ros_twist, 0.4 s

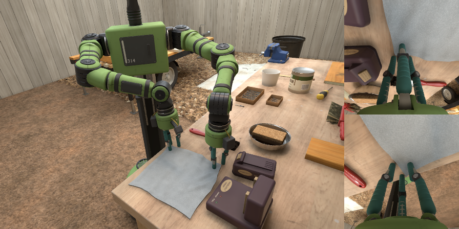R 473 101 16, 8 9 -99, 78 -63 0, 32. L 600 242 15, 0 0 -100, -16 -99 0, 31. Camera 1127 65 529, -87 6 -50, 11 99 -8

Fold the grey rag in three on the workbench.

right_twist: {linear: {x: 0.012, y: -0.009, z: -0.001}, angular: {x: -0.01, y: -0.01, z: 0.00}}
right_gripper: {position: 0.019}
left_twist: {linear: {x: 0.011, y: -0.009, z: -0.001}, angular: {x: 0.02, y: -0.01, z: 0.00}}
left_gripper: {position: 0.019}
